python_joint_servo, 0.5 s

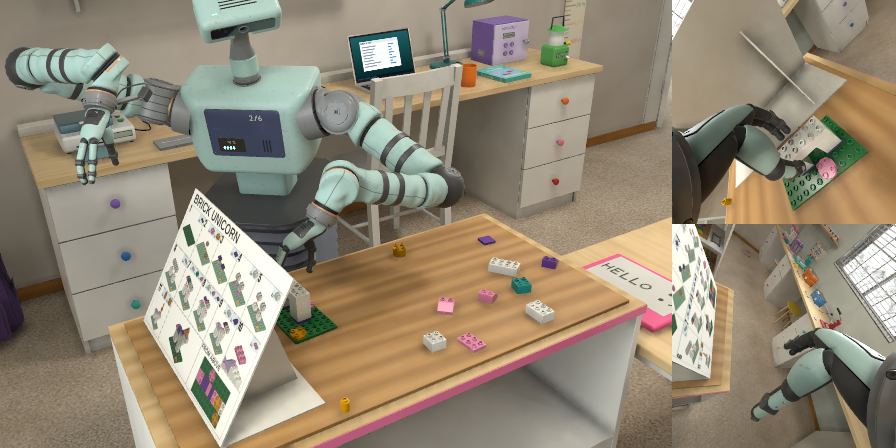R joints 120 73 -77 117 -127 98 -137, 515 -153 332, 3 0 -100, 100 0 3, 81, tips 13 -10 103, 18 89 104, 3 89 105. L joints 36 62 -17 124 94 -84 28, 472 210 106, 2 -1 -100, -69 73 -2, 42, tips 13 -13 104, 20 -67 105, 6 -66 105. Torso joints 173. Base. Camera 1596 545 797, -87 -20 -45, -20 98 -4
right.servo_j([2.102, 1.279, -1.345, 2.034, -2.225, 1.703, -2.396])
right.gripper.move(0.081)
right.move_thumb(0.013, -0.010, 0.103)
right.move_index(0.018, 0.089, 0.104)
right.move_middle(0.003, 0.089, 0.105)
left.servo_j([0.625, 1.087, -0.298, 2.159, 1.637, -1.463, 0.487])
left.gripper.move(0.042)
left.move_thumb(0.013, -0.013, 0.104)
left.move_index(0.020, -0.067, 0.105)
left.move_middle(0.006, -0.066, 0.105)
torso.move(0.173)
base.move(0.000, 0.000, 0.000)

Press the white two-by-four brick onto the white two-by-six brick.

right.servo_j([2.099, 1.278, -1.346, 2.033, -2.226, 1.700, -2.395])
left.servo_j([0.082, 1.271, 0.221, 2.245, 1.814, -1.357, 0.307])
left.gripper.move(0.040)
left.move_thumb(0.013, -0.014, 0.104)
left.move_index(0.020, -0.066, 0.105)
left.move_middle(0.006, -0.067, 0.105)
